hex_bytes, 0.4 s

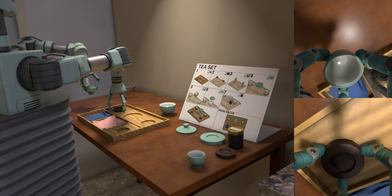R -187 413 1460, 0 100 0, -44 0 -90, 63, tips 0 -39 146, 34 19 146, -34 19 146. L -358 313 1557, 14 98 10, 81 -17 56, 47, tips 0 30 146, 27 -16 146, -29 -16 147. Base. Camera 442, -2 24 97, 100 7 0

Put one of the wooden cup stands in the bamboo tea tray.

80080080080080080089380078181789485582377884D817800800800800800800C56800800800800800800800800800800800800
